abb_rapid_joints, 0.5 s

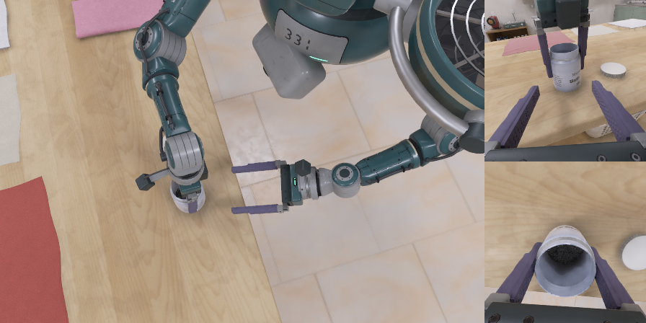R joints 52 20 -62 79 48 -94 -89, 388 -121 49, 7 -6 -100, -69 -73 0, 68. L joints 6 29 -44 95 102 -20 99, 336 -24 73, 47 -85 -26, -88 -48 0, 80. Torso joints 670. Camera 577 110 968, -32 -16 -93, -47 88 1
T_ROB_R: MoveAbsJ [51.8,20.0,-61.7,78.9,47.5,-94.1,-88.7], vmax, fine, tool0;
T_ROB_R: g_MoveTo 67.5;
T_ROB_L: MoveAbsJ [6.2,29.5,-44.2,94.9,102.0,-19.8,99.3], vmax, fine, tool0;
T_ROB_L: g_MoveTo 80.0;
Set_torso [670.1];

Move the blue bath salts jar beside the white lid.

T_ROB_R: MoveAbsJ [51.7,20.0,-61.8,78.7,47.5,-93.9,-88.7], vmax, fine, tool0;
T_ROB_R: g_MoveTo 80.0;
T_ROB_L: MoveAbsJ [6.2,29.5,-44.2,94.9,101.9,-19.8,99.3], vmax, fine, tool0;
